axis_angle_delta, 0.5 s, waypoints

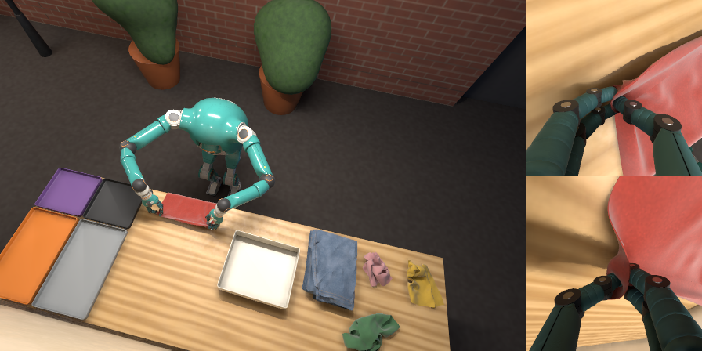R 645 -148 850, 24 33 -91, -53 83 16, 0, tips 0 2 142, 12 3 148, -12 3 148. L 640 167 850, 25 -33 -91, -51 -84 17, 0, tips 0 7 144, 12 -4 146, -12 -2 147. Base. Camera 1131 517 2483, -48 -7 -87, -24 97 5

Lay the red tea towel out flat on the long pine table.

right position: 6.9 0.2 0.3; rotation: 0.22 -0.86 -0.45 1.4; thumb: 0.0 1.8 -1.1; index: 0.0 -2.4 -1.4; middle: 0.0 -2.2 -1.4
left position: 7.0 0.3 0.4; rotation: 0.38 -0.78 -0.50 1.0; thumb: 0.0 -2.2 -1.3; index: 0.0 1.8 -1.0; middle: 0.0 2.1 -1.3
base: 0.0 0.0 0.0
